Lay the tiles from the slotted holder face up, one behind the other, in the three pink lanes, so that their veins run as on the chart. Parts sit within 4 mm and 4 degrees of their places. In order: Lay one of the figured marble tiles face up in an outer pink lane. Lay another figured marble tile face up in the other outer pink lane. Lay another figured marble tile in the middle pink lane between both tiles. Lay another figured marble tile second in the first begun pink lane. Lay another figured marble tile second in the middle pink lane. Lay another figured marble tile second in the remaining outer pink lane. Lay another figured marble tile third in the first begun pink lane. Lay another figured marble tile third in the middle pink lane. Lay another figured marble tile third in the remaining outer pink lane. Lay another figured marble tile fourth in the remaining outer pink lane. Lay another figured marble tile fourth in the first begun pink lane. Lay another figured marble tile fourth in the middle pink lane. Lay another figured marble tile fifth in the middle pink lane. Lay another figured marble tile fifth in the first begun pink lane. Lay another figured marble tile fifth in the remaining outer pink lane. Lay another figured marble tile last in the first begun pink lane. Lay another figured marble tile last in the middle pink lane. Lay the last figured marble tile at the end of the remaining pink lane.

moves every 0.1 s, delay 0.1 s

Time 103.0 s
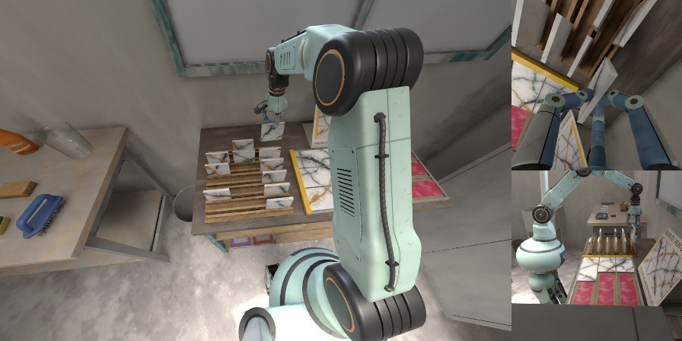C558 R526624387501600501478500597004t500486646i506506642m495506643e542531307 E494557

R555493484499477495500
R559500481499475496500
R560503479499475495500
R562507479498475495500
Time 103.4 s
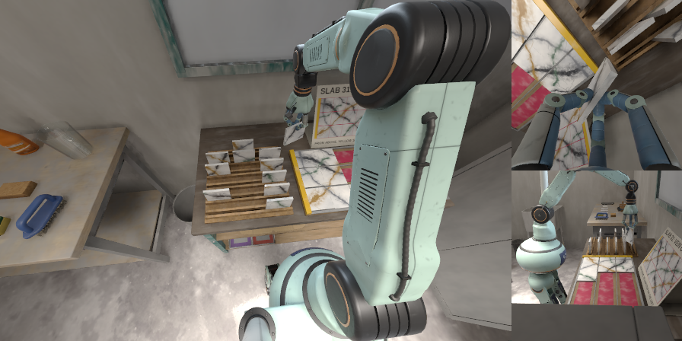C558 R554624378508600501441504581004t500486646i506506642m495506643e552524300 E494557

R563509480497475495500
R563512481497475495500
R562513482497475495500
R561513481497475494500
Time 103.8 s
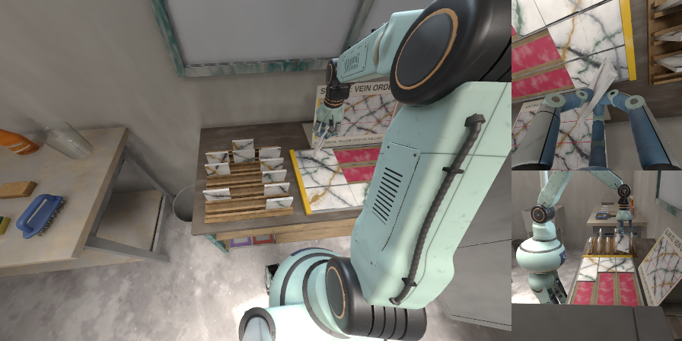C558 R582630370514599501416511552004t500486646i506506642m495506643e561521296 E494557

R561512480497475494500
R562512479496475494500
R564511480495475494500
R561512482495476495500
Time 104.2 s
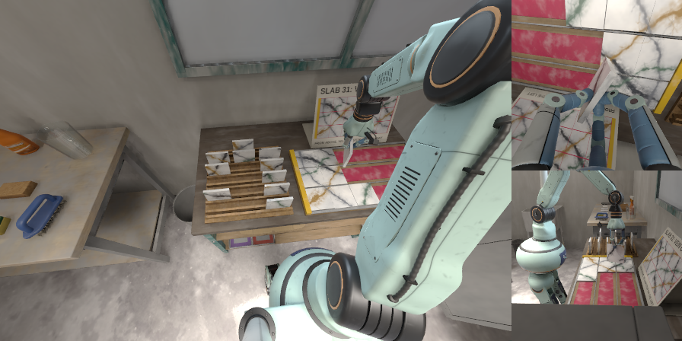C558 R610635361521598502403520516004t500486646i506506642m495506643e570521295 E494557

R557514483495477495500
R546517487496481495500
R534518491497486496500
R520516494499492497500
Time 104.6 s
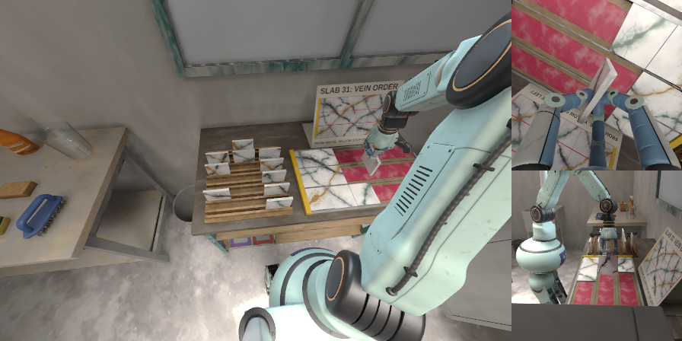C558 R628642356525597503404525490004t500486646i506506642m495506643e580525296 E494557

R508511497500497498500
R502506499500499499500
hold
hold
